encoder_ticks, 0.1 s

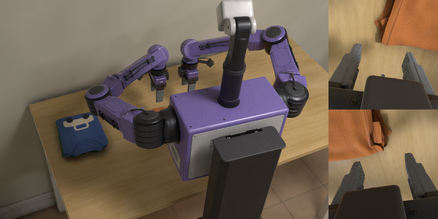R joints 98 22 66 87 -57 -82 -5, 522 -64 111, 0 0 -100, 100 0 0, 64. L joints 71 27 101 89 -71 -111 6, 522 77 112, 0 0 -100, -100 0 0, 64. Torso joints 788. Base. Camera -873 536 1466, 67 -24 -70, -31 -95 3
3166,2294,2796,3036,1401,1112,1997,64,2856,2356,3194,3057,1242,781,2117,64,788,0,0,2048

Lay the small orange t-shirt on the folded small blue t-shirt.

3146,2283,2793,3012,1405,1116,1982,64,2844,2345,3190,3029,1240,792,2097,64,788,0,0,2048
